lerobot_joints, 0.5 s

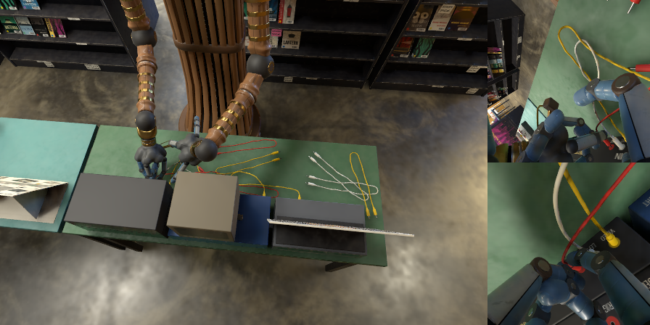R joints -26 -1 13 91 -8 -55 14, 679 -139 842, 58 1 -81, 81 2 58, 0, tips 0 17 152, 11 -2 179, 0 -24 111, -10 -2 178. L joints 26 22 -51 78 57 -98 -71, 551 -12 917, -36 -53 -77, 4 82 -58, 26, tips 0 23 163, 146 0 158, 0 -23 163, -146 0 157. Torso joints 588. Base. Camera 1104 346 2061, -41 -7 -91, -11 99 -3
{"right_j1.pos": -26.0, "right_j2.pos": -1.4, "right_j3.pos": 12.9, "right_j4.pos": 91.0, "right_j5.pos": -8.0, "right_j6.pos": -54.8, "right_j7.pos": 14.3, "right_grip.pos": 0, "right_thumb_x.pos": 0.0, "right_thumb_y.pos": 17.0, "right_thumb_z.pos": 152.2, "right_index_x.pos": 11.0, "right_index_y.pos": -1.6, "right_index_z.pos": 178.8, "right_middle_x.pos": -0.1, "right_middle_y.pos": -24.3, "right_middle_z.pos": 111.1, "right_ring_x.pos": -10.1, "right_ring_y.pos": -1.9, "right_ring_z.pos": 178.4, "left_j1.pos": 25.6, "left_j2.pos": 22.2, "left_j3.pos": -51.5, "left_j4.pos": 77.8, "left_j5.pos": 56.6, "left_j6.pos": -98.1, "left_j7.pos": -71.1, "left_grip.pos": 13, "left_thumb_x.pos": 0.0, "left_thumb_y.pos": 22.9, "left_thumb_z.pos": 163.4, "left_index_x.pos": 145.5, "left_index_y.pos": -0.3, "left_index_z.pos": 157.5, "left_middle_x.pos": 0.3, "left_middle_y.pos": -22.7, "left_middle_z.pos": 163.2, "left_ring_x.pos": -146.0, "left_ring_y.pos": 0.1, "left_ring_z.pos": 157.4, "t1.pos": 588.5, "forward.pos": 0.0, "left.pos": 0.0, "turn_left.pos": 0.0}

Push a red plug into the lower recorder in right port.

{"right_j1.pos": -25.7, "right_j2.pos": 0.0, "right_j3.pos": 13.2, "right_j4.pos": 89.6, "right_j5.pos": -8.0, "right_j6.pos": -54.6, "right_j7.pos": 13.6, "right_grip.pos": 0, "right_thumb_x.pos": 0.0, "right_thumb_y.pos": 19.4, "right_thumb_z.pos": 149.9, "right_index_x.pos": -5.0, "right_index_y.pos": -0.9, "right_index_z.pos": 169.0, "right_middle_x.pos": -0.1, "right_middle_y.pos": -25.7, "right_middle_z.pos": 113.1, "right_ring_x.pos": 5.6, "right_ring_y.pos": -0.3, "right_ring_z.pos": 168.7, "left_j1.pos": 25.6, "left_j2.pos": 22.2, "left_j3.pos": -51.5, "left_j4.pos": 77.7, "left_j5.pos": 56.6, "left_j6.pos": -98.0, "left_j7.pos": -71.1, "left_grip.pos": 14, "left_thumb_x.pos": 0.0, "left_thumb_y.pos": 23.0, "left_thumb_z.pos": 163.4, "left_index_x.pos": 145.5, "left_index_y.pos": -0.3, "left_index_z.pos": 157.8, "left_middle_x.pos": 0.3, "left_middle_y.pos": -22.8, "left_middle_z.pos": 163.3, "left_ring_x.pos": -146.6, "left_ring_y.pos": 0.1, "left_ring_z.pos": 157.6, "t1.pos": 588.5, "forward.pos": 0.0, "left.pos": 0.0, "turn_left.pos": 0.0}
